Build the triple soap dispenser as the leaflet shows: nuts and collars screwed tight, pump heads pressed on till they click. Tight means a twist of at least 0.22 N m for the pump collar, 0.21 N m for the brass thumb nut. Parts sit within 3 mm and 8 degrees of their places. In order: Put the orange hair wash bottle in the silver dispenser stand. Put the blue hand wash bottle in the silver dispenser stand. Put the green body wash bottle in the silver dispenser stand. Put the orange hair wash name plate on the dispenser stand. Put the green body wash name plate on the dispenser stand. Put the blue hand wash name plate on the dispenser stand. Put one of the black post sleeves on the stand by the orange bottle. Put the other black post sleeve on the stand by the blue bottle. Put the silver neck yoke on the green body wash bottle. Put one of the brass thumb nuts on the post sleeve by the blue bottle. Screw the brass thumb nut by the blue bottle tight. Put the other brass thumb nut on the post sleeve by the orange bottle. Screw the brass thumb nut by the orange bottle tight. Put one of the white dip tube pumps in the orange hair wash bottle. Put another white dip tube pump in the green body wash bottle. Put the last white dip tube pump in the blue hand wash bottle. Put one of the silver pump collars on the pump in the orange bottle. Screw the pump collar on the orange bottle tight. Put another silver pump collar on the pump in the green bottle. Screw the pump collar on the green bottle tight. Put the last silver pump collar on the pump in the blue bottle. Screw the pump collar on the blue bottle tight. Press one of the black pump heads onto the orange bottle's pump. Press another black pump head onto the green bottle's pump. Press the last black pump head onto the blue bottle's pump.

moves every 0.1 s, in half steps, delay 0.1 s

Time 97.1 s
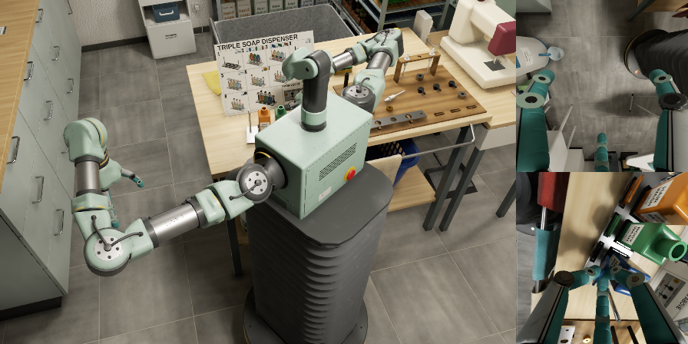C548 R529786570486598513497486599000t500490646i505505646m494504646e603712582 L391732433500600500572500569142t500582647i571459647m429459647e410702372

R506556497e490518503
hold
hold
hold
hold
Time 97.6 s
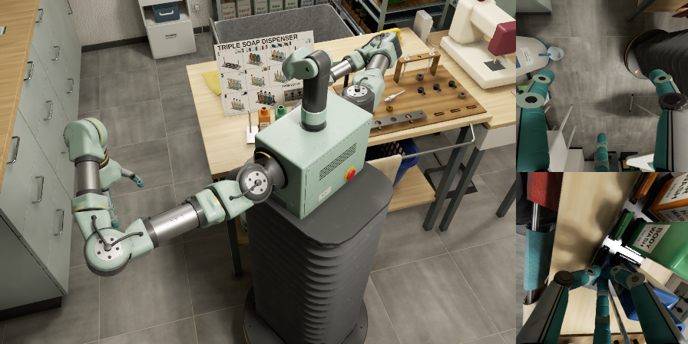C548 R529795570486598513497487599000t500490646i505505646m494504646e602716583 L391732433500600500572500569142t500582647i571459647m429459647e410702372

hold
R494502501498500500500
R488506500496498501500
R486508500494498499500
R490510499
R494510501498498498500
R500510500
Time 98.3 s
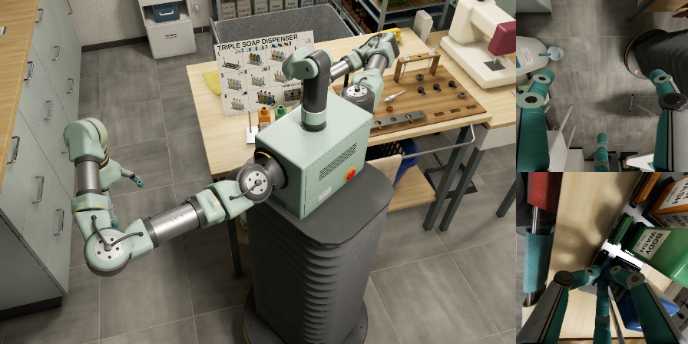C548 R527797570486598510496489599000t500490646i505505646m494504646e599717584 L391732433500600500572500569142t500582647i571459647m429459647e410702372

R504506499499498494500
R506504499501500490500
R502504500500500482500
R498506500501500478500
R494508499502500482500
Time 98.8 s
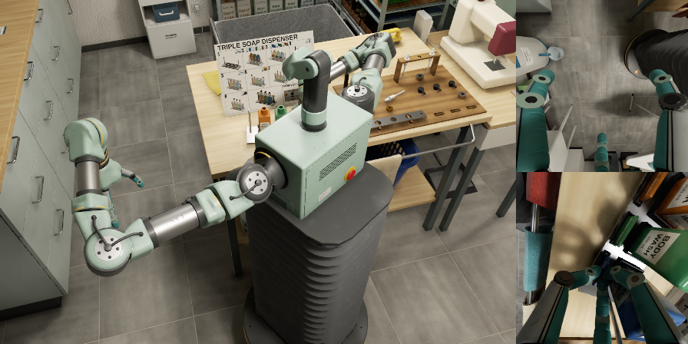C548 R527799570491599510495490599000t500490646i505505646m494504646e596717585 L391732433500600500573500569142t500582647i571459647m429459647e410702372

R494510501502500488500
R496508502507500493500
R499504504512500496500
R501500504
hold
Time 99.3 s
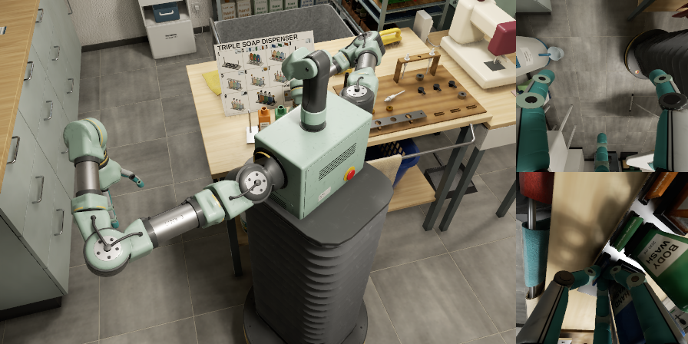C548 R526800570500599513494487599000t500490646i505505646m494504646e588717588 L391732433500600500573500569142t500582647i571459647m429459647e410702372

hold
hold
hold
Rt500508496i490493494m510494494
Rt500499500i499500500m501500500
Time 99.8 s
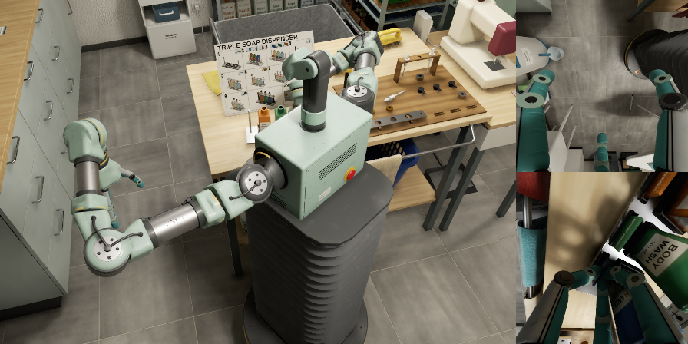C548 R526800571500599515494485599000t500490646i505505646m494505646e587717588 L391732433500600500572500569142t500582647i571459647m429459647e410702372

Rt500498500i501501500m499501500
R502496502t500497500i502501500m498501500
R502482502t500497499i503501499m497501499
R502462500t500495500i506503500m494503500
R501438494t500496500i506502500m494502500
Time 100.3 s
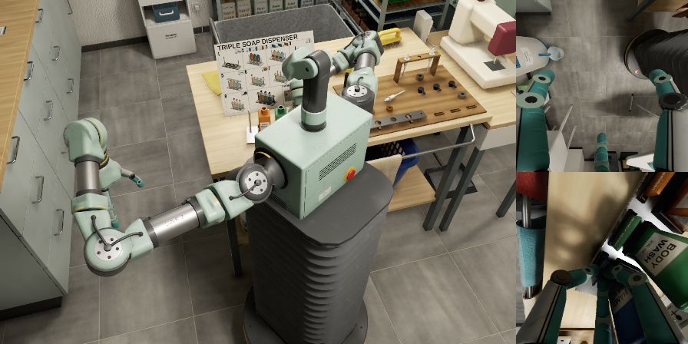C548 R526800571500599515494485599007t500486647i508506646m492506647e587717588 L391732433500600500572500569142t500582647i571459647m429459647e410702372

R502418488t500498500
R502396488
R503382494t500501500i502500500
R508388501
R513406508498502500500
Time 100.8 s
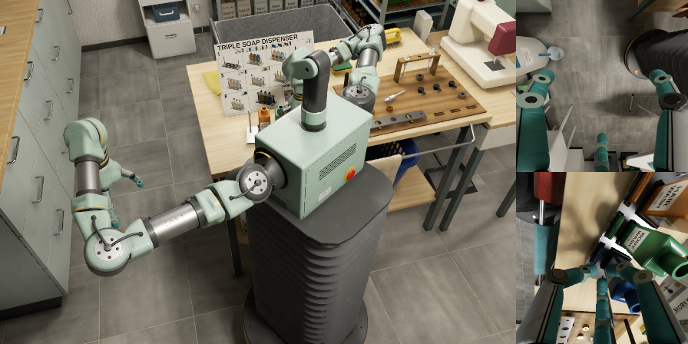C548 R526784570499599515494485599017t500483646i513508646m486508647e590709588 L391732433500600500572500569142t500582647i571459647m429459647e410702372

R524432517498504500500
R534454528498506500500
R548470540496508501500
R559482549496510501500
R559490551496510502500
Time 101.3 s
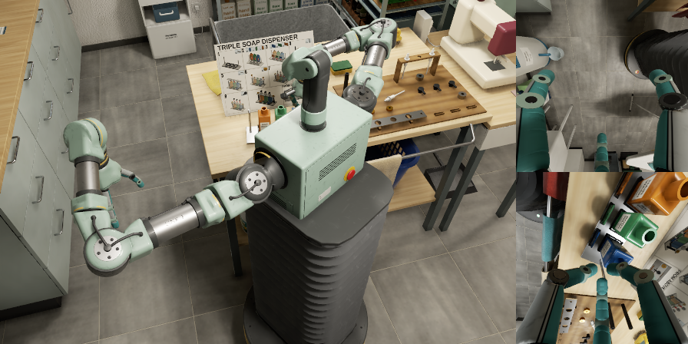C548 R531771574500599514496486599017t500484647i514508646m486508647e598704584 L391732433500600500572500569142t500582647i571459647m429459647e410702372

R557496551496510502500
R564498558496512501500
R580500572494514501500
R598506586494516501500
R613510596492518501500
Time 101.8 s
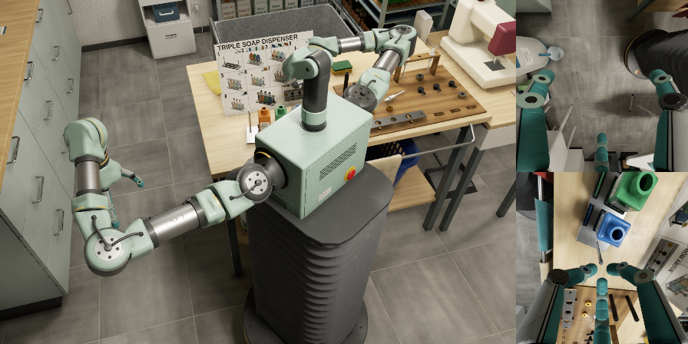C548 R542770585499599511504489599017t500484647i514508646m486508647e613707576 L391732433500600500572500569142t500582647i571459647m429459647e410702372

R620512600492520501500
R620512600492520501500
R617510598494520501500
R615510596494520499500
R613510594494520499500
